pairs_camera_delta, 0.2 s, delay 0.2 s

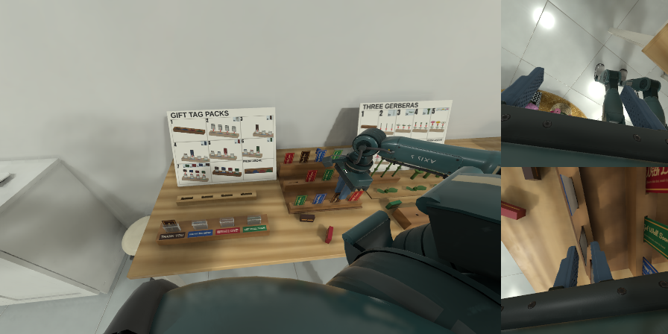R 313 89 579, 0 74 67, -10 -67 74, 19. L -485 223 232, 0 74 67, 88 -32 35, 110. Base. Head -28 42. Camera 534, 0 -74 -67

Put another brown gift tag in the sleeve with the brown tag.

R: position x=+0 y=+0 z=+0 grip=-19 | L: position x=+0 y=+0 z=+0 | base forward=+0 left=+0 turn_left=+0.0
